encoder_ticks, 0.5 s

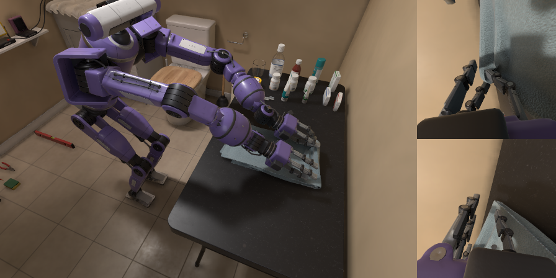R joints 127 32 -136 54 -161 31 44, 967 -89 75, 93 0 -36, -36 0 -93, 44. L joints 106 39 -83 53 9 -37 2, 968 83 76, 93 0 -36, -36 0 -93, 36. Torso joints 304. Camera 811 -735 833, -26 64 -72, 93 38 0
3491,2410,498,2658,218,2397,2553,44,3259,2488,1101,2657,2154,1630,2075,36,304

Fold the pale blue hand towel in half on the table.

3488,2409,502,2654,215,2397,2552,44,3258,2487,1101,2655,2151,1630,2076,34,305
